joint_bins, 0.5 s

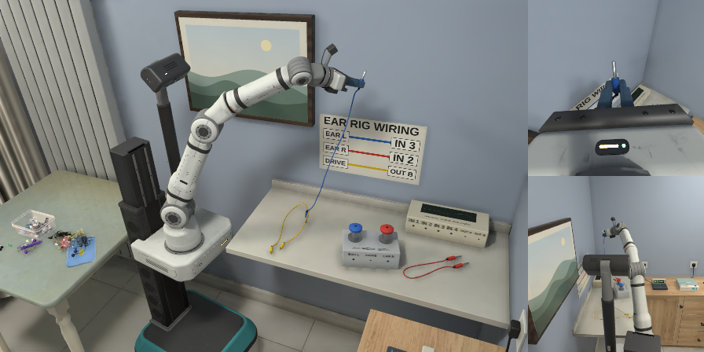R joints -24 19 46 35 53 -34, 629 372 626, 55 76 -35, 81 -59 0, 13. Torso joints 430. Base. Camera 1162 -927 1144, -50 69 -53, 83 56 -6

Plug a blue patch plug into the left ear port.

128 141 125 124 97 132 0 128 128 128 128
